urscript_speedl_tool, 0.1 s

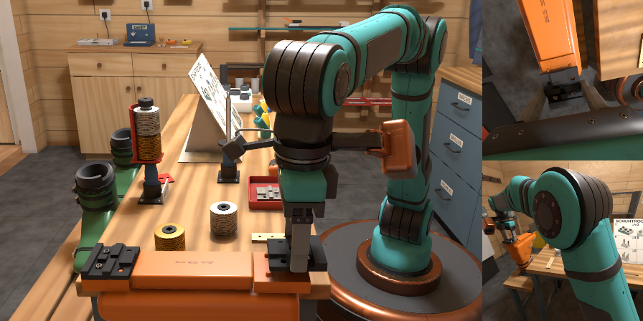R 75 322 497, 0 100 0, 1 0 100, 68. Camera 1292, 0 37 93, 100 -1 0

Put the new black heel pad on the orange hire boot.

speedl(in_tool([0.074, 0.017, 0.027, 0.00, 0.00, 0.04]), a=5)
rq_move(122)
